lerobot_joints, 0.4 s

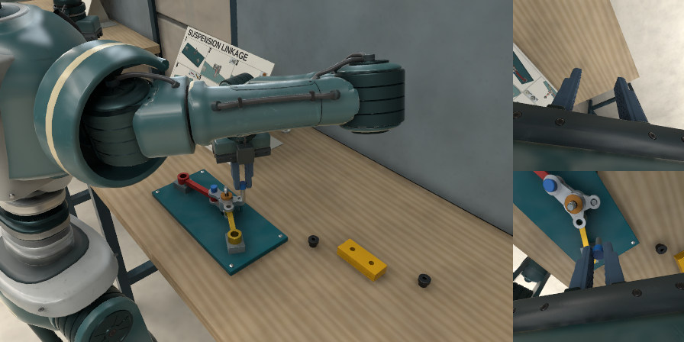R joints 96 50 -116 129 -100 72 27, 334 -182 137, 0 0 -100, 79 -61 1, 14. L joints 83 79 -70 129 97 -101 86, 329 313 278, 0 0 -100, -57 82 0, 46. Torso joints 505. Base. Camera -222 -638 687, 65 49 -59, 60 -80 -1
{"right_j1.pos": 96.2, "right_j2.pos": 50.3, "right_j3.pos": -115.6, "right_j4.pos": 128.9, "right_j5.pos": -100.5, "right_j6.pos": 71.6, "right_j7.pos": 27.2, "right_grip.pos": 13, "left_j1.pos": 82.6, "left_j2.pos": 78.8, "left_j3.pos": -69.7, "left_j4.pos": 129.4, "left_j5.pos": 97.2, "left_j6.pos": -101.0, "left_j7.pos": 85.6, "left_grip.pos": 42, "t1.pos": 504.8, "forward.pos": 0.0, "left.pos": 0.0, "turn_left.pos": 0.0}

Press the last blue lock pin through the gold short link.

{"right_j1.pos": 92.7, "right_j2.pos": 41.9, "right_j3.pos": -116.2, "right_j4.pos": 127.1, "right_j5.pos": -103.9, "right_j6.pos": 69.6, "right_j7.pos": 35.0, "right_grip.pos": 0, "left_j1.pos": 82.5, "left_j2.pos": 78.8, "left_j3.pos": -69.8, "left_j4.pos": 129.5, "left_j5.pos": 97.0, "left_j6.pos": -100.8, "left_j7.pos": 85.7, "left_grip.pos": 42, "t1.pos": 506.3, "forward.pos": -0.3, "left.pos": -0.2, "turn_left.pos": 0.0}
